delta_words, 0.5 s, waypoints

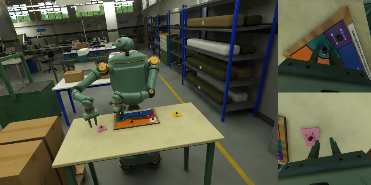R -432 709 1084, 0 100 1, -80 0 -60, 34. L -229 746 1218, 0 100 0, 64 0 77, 31. Base. Camera 768, -4 39 92, 100 9 0

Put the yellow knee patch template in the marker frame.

R right 0 L right 4 up 31 away 1 ccw 2 open 1 B500500500
